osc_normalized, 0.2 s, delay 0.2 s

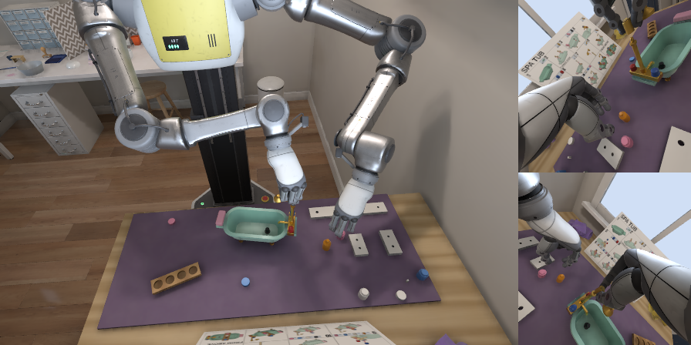R 512 247 221, 2 -1 -100, 97 24 1, 0, tips 16 38 134, 17 60 136, 7 49 68, -12 47 60. L 537 385 121, 0 0 -100, -82 58 0, 27, tips 15 -29 134, 26 -72 135, 7 -73 135, -11 -43 71. Base. Camera 947 163 780, -69 1 -72, 6 100 -5

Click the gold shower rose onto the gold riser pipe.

[0.000, 0.000, 0.000, 0.000, 0.000, 0.000, 1.00, 0.000, 0.000, 0.000, 0.000, 0.000, 0.000, 0.000, 0.000, 0.000, 0.000, 0.000, 0.000, 0.000, 0.000, 0.000, 0.000, 0.000, 0.000, 0.47, 0.000, 0.000, 0.000, 0.000, 0.000, 0.000, 0.000, 0.000, 0.000, 0.000, 0.000, 0.000, 0.000, 0.000, 0.000]
